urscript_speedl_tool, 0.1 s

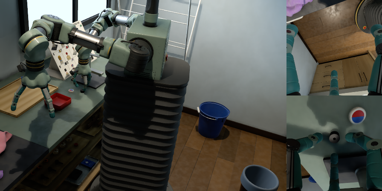R -259 943 1686, 0 100 0, -41 0 91, 52, tips 0 -34 147, 29 17 147, -29 17 147. L -313 649 985, 0 100 0, 15 0 99, 142, tips 0 82 147, 71 -41 147, -71 -41 147. Base. Camera 1786, 6 50 87, 99 -11 0

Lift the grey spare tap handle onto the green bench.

speedl(in_tool([-0.005, 0.027, -0.154, 0.00, 0.01, 0.74]), a=5) # right
rq_move(159) # right
set_thumb([0.000, 0.000, 0.000]) # right
set_index([0.000, 0.000, 0.000]) # right
set_middle([-0.009, 0.006, -0.007]) # right
speedl(in_tool([0.000, 0.000, 0.000, 0.00, 0.00, 0.00]), a=5) # left
rq_move(0) # left
set_thumb([0.000, 0.000, 0.000]) # left
set_index([0.000, 0.000, 0.000]) # left
set_middle([0.000, 0.000, 0.000]) # left
set_base([0.000, 0.000, 0.00])
